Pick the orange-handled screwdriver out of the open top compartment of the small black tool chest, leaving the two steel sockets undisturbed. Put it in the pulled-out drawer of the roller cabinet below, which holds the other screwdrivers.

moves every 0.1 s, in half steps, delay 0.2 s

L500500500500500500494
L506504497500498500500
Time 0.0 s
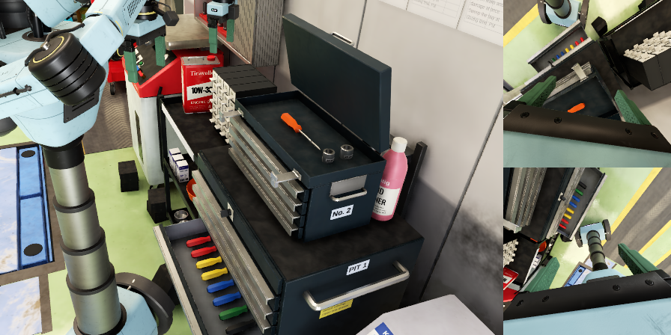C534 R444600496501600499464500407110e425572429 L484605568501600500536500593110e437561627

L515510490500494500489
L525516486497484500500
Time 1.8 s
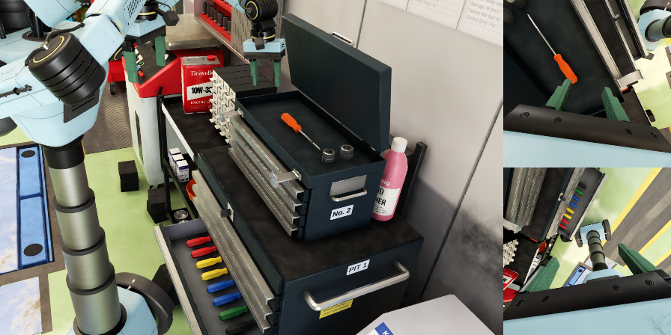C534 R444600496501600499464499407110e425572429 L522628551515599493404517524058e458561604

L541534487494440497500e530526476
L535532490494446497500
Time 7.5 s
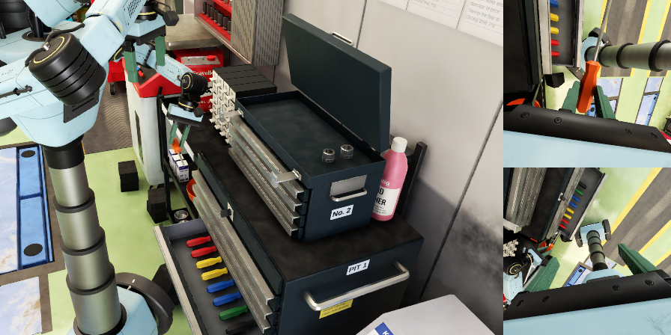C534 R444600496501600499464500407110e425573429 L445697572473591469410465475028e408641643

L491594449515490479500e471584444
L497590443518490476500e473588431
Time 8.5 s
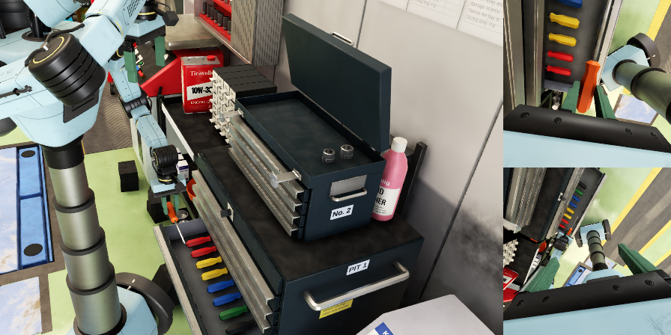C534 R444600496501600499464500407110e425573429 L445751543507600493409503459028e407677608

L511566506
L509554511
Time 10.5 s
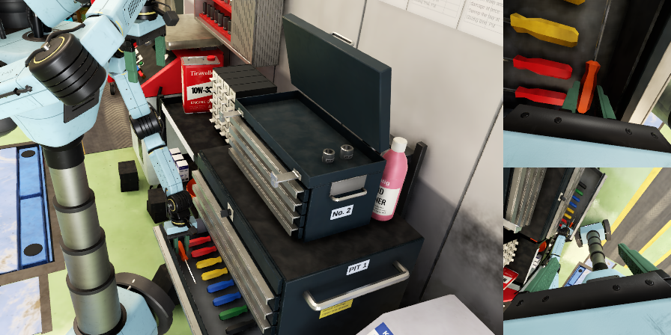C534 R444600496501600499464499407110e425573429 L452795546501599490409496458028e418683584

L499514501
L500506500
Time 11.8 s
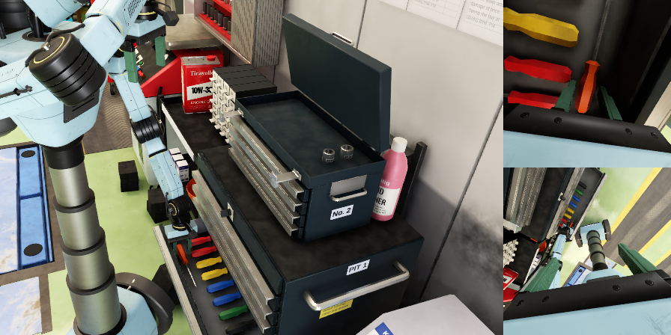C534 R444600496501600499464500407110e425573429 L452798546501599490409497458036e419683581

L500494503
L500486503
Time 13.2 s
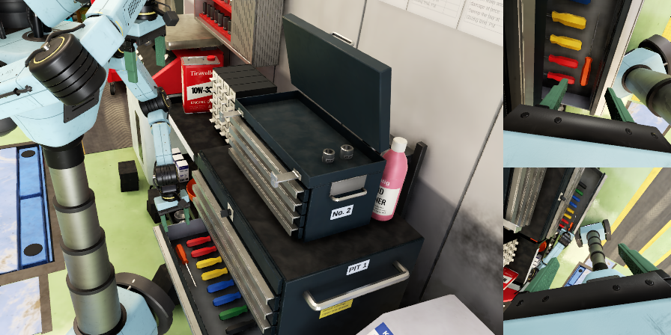C534 R444600496501600499464499407110e425573429 L448759544513599495409510459069e425671610

L496488499e509494506
Le503498503
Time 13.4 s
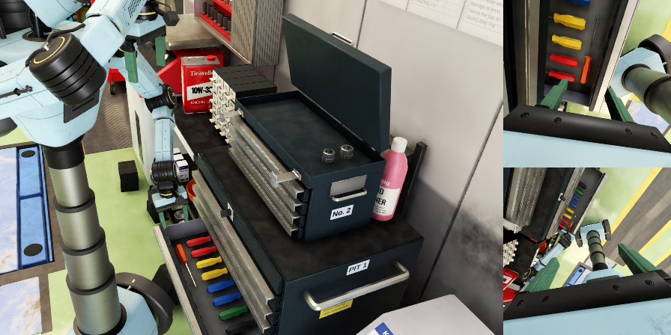C534 R444600496501600499464500407110e425573429 L447757544513599495409510459069e428669611

hold
hold
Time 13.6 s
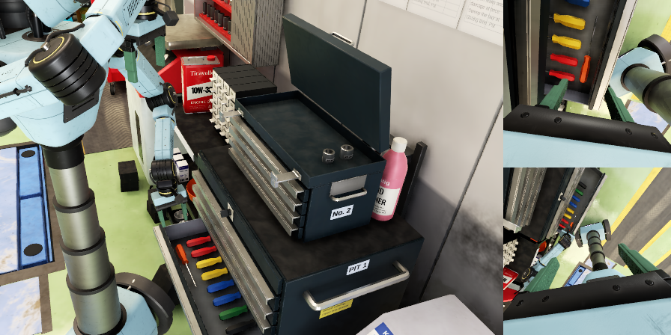C534 R444600496501600499464499407110e425573429 L447756544513599496409510459069e428669611

hold
hold
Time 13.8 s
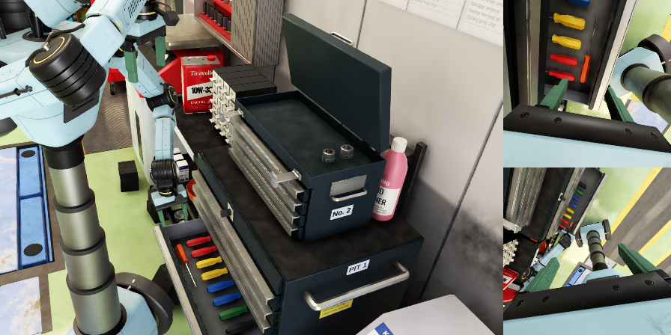C534 R444600496501600499464500407110e425573429 L447756544513599495409510459069e428669611

hold
hold
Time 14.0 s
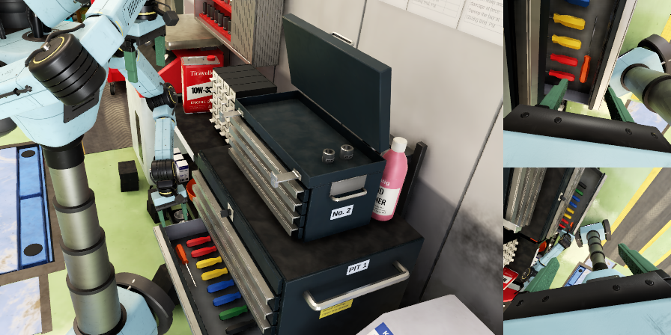C534 R444600496501600499464500407110e425573429 L447756544513599495409510459069e428669611

hold
hold
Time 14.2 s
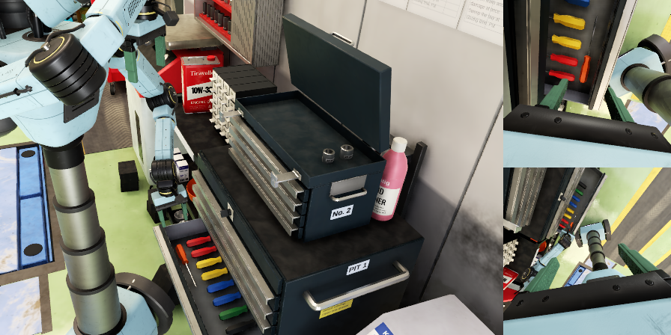C534 R444600496501600499464500407110e425573429 L447756544513599495409510459069e428669611

hold
hold
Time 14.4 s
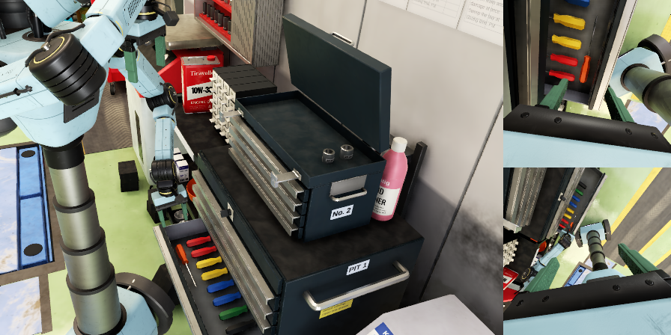C534 R444600496501600499464500407110e425573429 L447756544513599495409510459069e428669611

done
